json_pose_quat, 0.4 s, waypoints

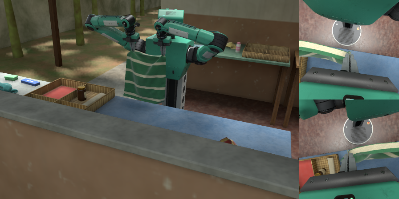R 327 -173 388, -32 0 -95, -1 100 0, 3. L 324 54 388, -31 -1 -95, -1 100 0, 3. Base. Camera 2099 734 903, -84 -36 -41, -41 91 2
{"right": {"position": [0.327, -0.173, 0.388], "rotation": [0.162, 0.007, -0.987, 0.001], "gripper": 0.003}, "left": {"position": [0.324, 0.054, 0.388], "rotation": [0.159, 0.007, -0.987, 0.002], "gripper": 0.003}, "base": [0.000, 0.000, 0.000]}

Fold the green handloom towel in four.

{"right": {"position": [0.288, -0.174, 0.383], "rotation": [0.215, 0.007, -0.977, 0.001]}, "left": {"position": [0.286, 0.053, 0.383], "rotation": [0.214, 0.007, -0.977, 0.002]}}
